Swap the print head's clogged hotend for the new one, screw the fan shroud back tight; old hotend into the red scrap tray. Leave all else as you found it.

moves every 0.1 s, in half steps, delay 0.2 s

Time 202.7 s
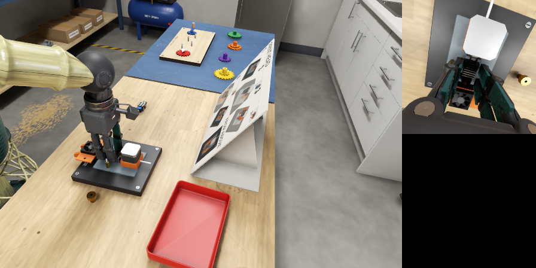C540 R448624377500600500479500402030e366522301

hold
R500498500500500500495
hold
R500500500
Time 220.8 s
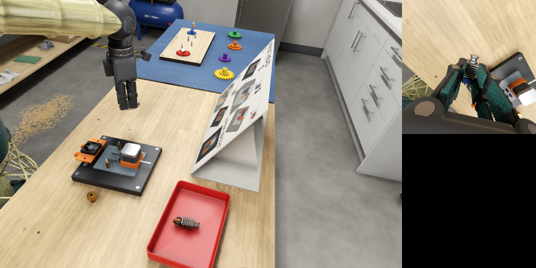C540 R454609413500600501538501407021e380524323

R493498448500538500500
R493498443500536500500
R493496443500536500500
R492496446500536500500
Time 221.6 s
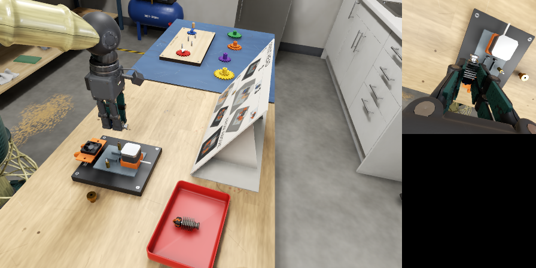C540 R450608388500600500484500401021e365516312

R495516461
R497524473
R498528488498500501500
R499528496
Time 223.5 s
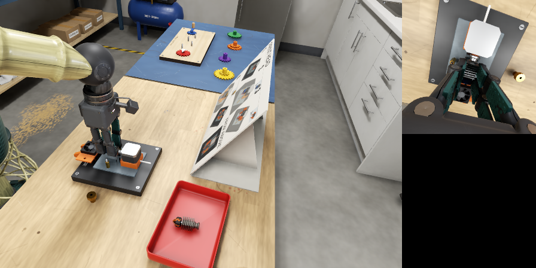C540 R449619377500600500479500402021e364518304

R500504500
R500504500
R500504500
R500504500
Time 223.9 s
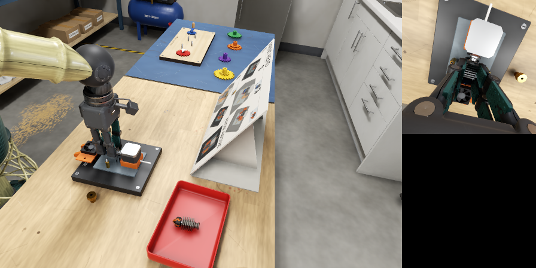C540 R448620377500600500479500402021e364519304

R502506499
R502506499
R500504500
R500504500
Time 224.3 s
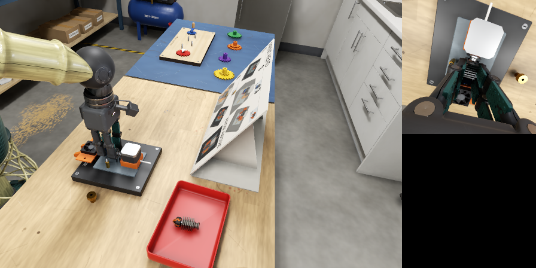C540 R448621377500600500479500402021e365519304

R500506500
hold
R500504500
R500504500
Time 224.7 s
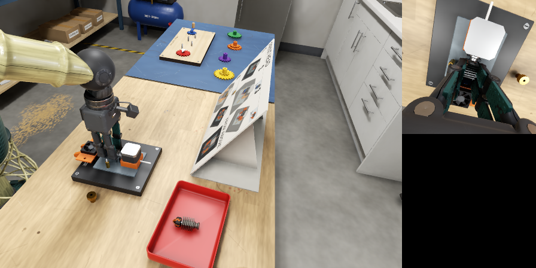C540 R448623377500600500479500402021e365519304

R500504500
R500502500
R500502500
R500502500
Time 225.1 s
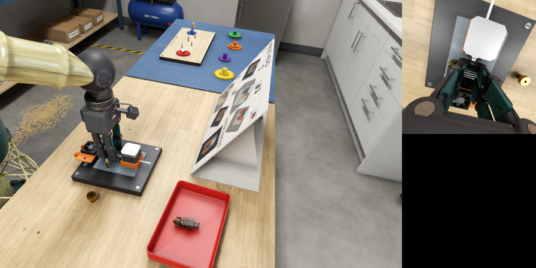C540 R448623377500600500479500402021e365520304

R500502500
R500502500
R500502500
hold
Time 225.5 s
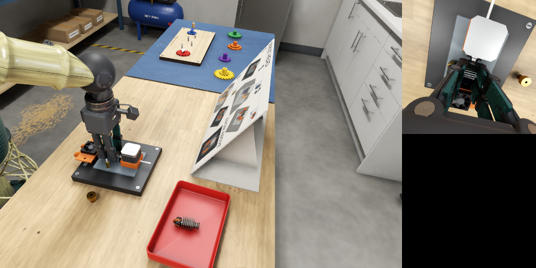C540 R448624377500600500479500402021e365520304

R500504500
hold
R500500500
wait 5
R500500500500500500515
R500500500500500500504
hold
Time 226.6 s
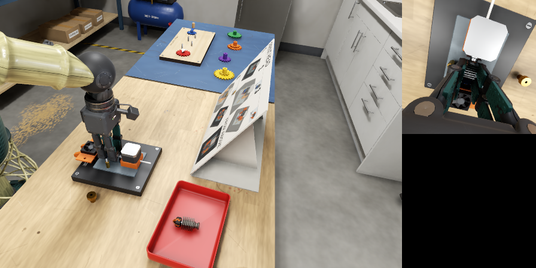C540 R448624377500600500479500402021e365520304

hold
R500500500500500500505
hold
hold
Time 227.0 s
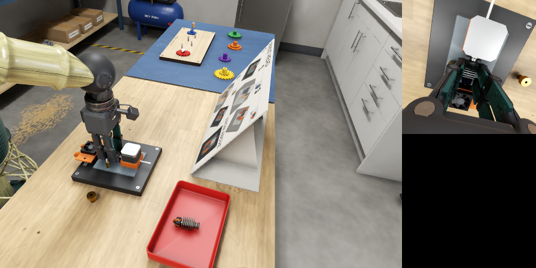C540 R448624377500600500479500402025e365520304

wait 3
R501494502
R501488502
R498482501
R498478501
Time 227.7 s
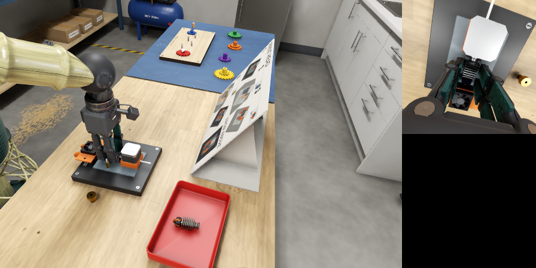C540 R449624377500600500479500402030e365520304

R496472501
R492470501500500500519
R482478504
R473490507
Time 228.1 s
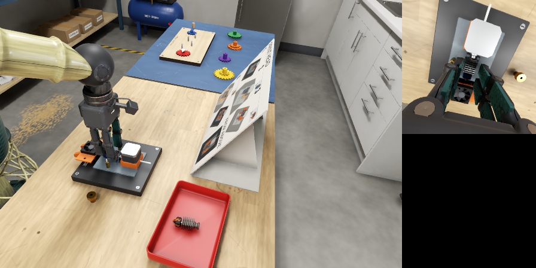C540 R448619377500600500479500402030e363518303

R467498507
R465498508
R465498508
R467500507
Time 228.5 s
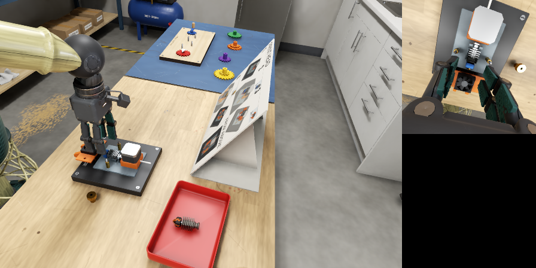C540 R443616378500600500479500402049e360516303

R477508506
R486516503
R494518502
R498514501
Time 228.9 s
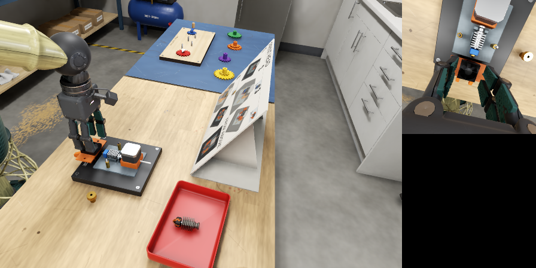C540 R436616380500600500479500402049e356513302

hold
R500502500
hold
hold
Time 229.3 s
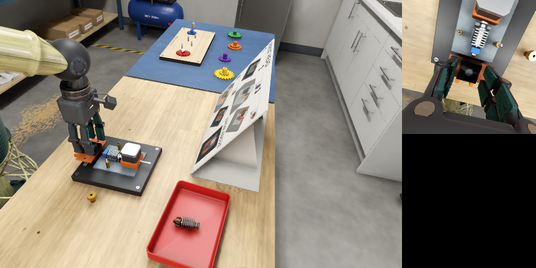C540 R435619380500600500479500402049e357514302

R501502502
R501504502
R502508499
R500510500
R500510500
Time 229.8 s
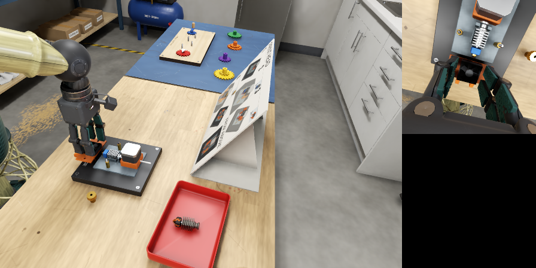C540 R435620380500600500479500402049e357514302

R500508500
R498508501
hold
hold
